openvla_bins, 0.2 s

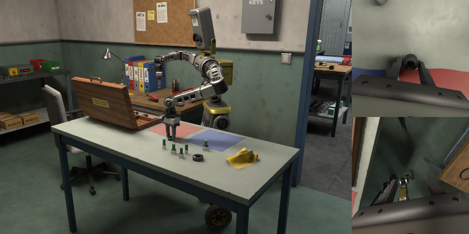R -130 -246 2453, 1 95 30, -4 -30 95, 68. L -29 113 1810, 2 95 30, -64 -22 73, 41. Base. Camera 680, -1 -95 -30

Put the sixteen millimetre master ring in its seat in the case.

128 128 128 128 128 128 158 128 128 128 128 128 128 96 128 128 128
